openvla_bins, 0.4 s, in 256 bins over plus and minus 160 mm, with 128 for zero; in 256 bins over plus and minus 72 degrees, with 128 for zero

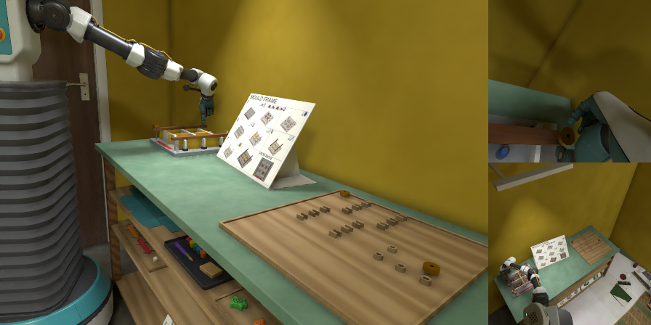R -209 -211 1639, -5 96 27, -17 -27 95, 21, tips 15 22 124, 15 72 126, 7 43 74, -10 40 66, -21 39 60. Base. Camera 1126, 5 -96 -27

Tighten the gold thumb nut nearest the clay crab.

129 128 128 128 129 129 38 128 131 128 128 123 128 128 128 128 128 128 128 128 128 128 128 128 128
